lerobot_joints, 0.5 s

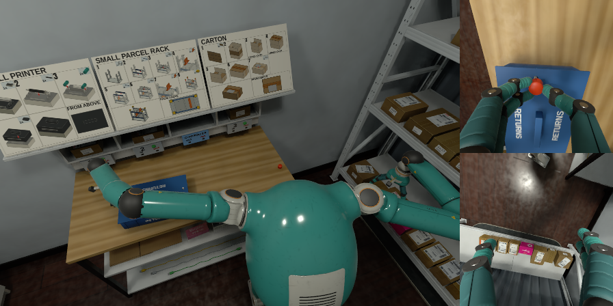R joints -42 64 66 130 -91 93 158, 199 -520 71, 0 0 -100, 87 50 0, 126, tips 0 -75 146, 12 74 147, -12 74 147. L joints 87 124 -91 71 -60 77 -29, 285 732 123, -2 0 -100, 99 12 -2, 12, tips 0 17 144, 12 -14 146, -12 -10 146. Torso joints 387. Base. Camera -365 265 1084, 67 -5 -74, -11 -99 -3
{"right_j1.pos": -42.1, "right_j2.pos": 63.9, "right_j3.pos": 66.1, "right_j4.pos": 129.9, "right_j5.pos": -90.8, "right_j6.pos": 92.9, "right_j7.pos": 157.7, "right_grip.pos": 100, "right_thumb_x.pos": 0.0, "right_thumb_y.pos": -74.9, "right_thumb_z.pos": 145.6, "right_index_x.pos": 11.5, "right_index_y.pos": 73.7, "right_index_z.pos": 146.7, "right_middle_x.pos": -11.5, "right_middle_y.pos": 73.7, "right_middle_z.pos": 146.7, "left_j1.pos": 87.3, "left_j2.pos": 123.9, "left_j3.pos": -90.7, "left_j4.pos": 71.1, "left_j5.pos": -60.0, "left_j6.pos": 76.8, "left_j7.pos": -28.7, "left_grip.pos": 10, "left_thumb_x.pos": 0.0, "left_thumb_y.pos": 16.8, "left_thumb_z.pos": 144.4, "left_index_x.pos": 11.5, "left_index_y.pos": -14.5, "left_index_z.pos": 146.2, "left_middle_x.pos": -11.5, "left_middle_y.pos": -10.3, "left_middle_z.pos": 146.1, "t1.pos": 387.1, "forward.pos": 0.0, "left.pos": 0.0, "turn_left.pos": 0.0}

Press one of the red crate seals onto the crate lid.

{"right_j1.pos": -42.1, "right_j2.pos": 63.9, "right_j3.pos": 66.1, "right_j4.pos": 129.9, "right_j5.pos": -90.9, "right_j6.pos": 92.9, "right_j7.pos": 157.7, "right_grip.pos": 100, "right_thumb_x.pos": 0.0, "right_thumb_y.pos": -74.9, "right_thumb_z.pos": 145.6, "right_index_x.pos": 11.5, "right_index_y.pos": 73.6, "right_index_z.pos": 146.8, "right_middle_x.pos": -11.5, "right_middle_y.pos": 73.6, "right_middle_z.pos": 146.8, "left_j1.pos": 86.7, "left_j2.pos": 123.9, "left_j3.pos": -92.3, "left_j4.pos": 72.6, "left_j5.pos": -59.2, "left_j6.pos": 74.4, "left_j7.pos": -28.4, "left_grip.pos": 0, "left_thumb_x.pos": 0.0, "left_thumb_y.pos": -0.8, "left_thumb_z.pos": 136.6, "left_index_x.pos": 11.5, "left_index_y.pos": 1.5, "left_index_z.pos": 139.2, "left_middle_x.pos": -11.5, "left_middle_y.pos": 1.7, "left_middle_z.pos": 141.1, "t1.pos": 387.1, "forward.pos": 0.0, "left.pos": 0.0, "turn_left.pos": 0.0}
